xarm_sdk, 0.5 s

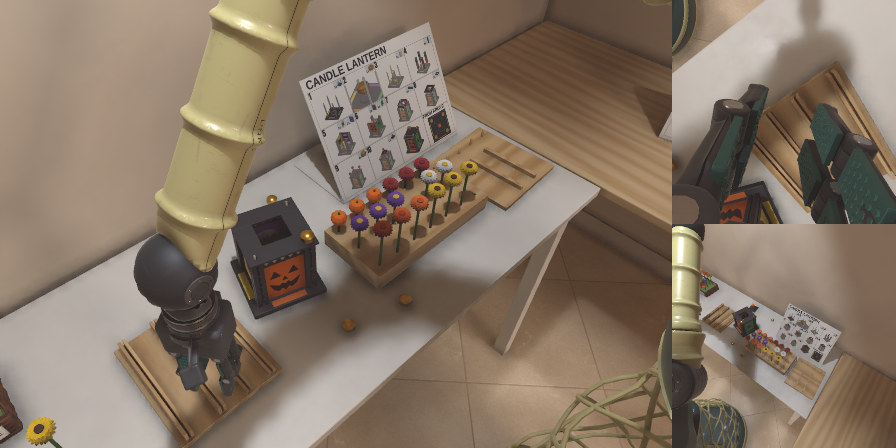R 729 4 205, 0 -1 -100, 100 0 0, 36. Base. Camera 502 324 878, 11 -68 -73, -99 -16 0
arm.set_servo_cartesian([728.7, 3.7, 204.6, 179.9, 0.4, 90.1])
arm.set_gripper_position(273)
base.move(0.0, 0.0, 0.0)

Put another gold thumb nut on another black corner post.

arm.set_servo_cartesian([745.3, -114.6, 205.3, 179.8, 0.3, 114.1])
arm.set_gripper_position(530)
